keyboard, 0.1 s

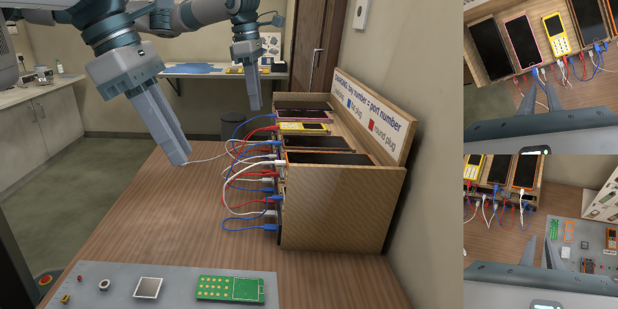R -82 195 396, 41 91 -3, -8 0 -100, 23. L 66 221 744, 17 98 -5, -28 0 -96, 24. Camera 416, 0 45 89, 100 0 0

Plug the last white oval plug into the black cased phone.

L> a7 e4
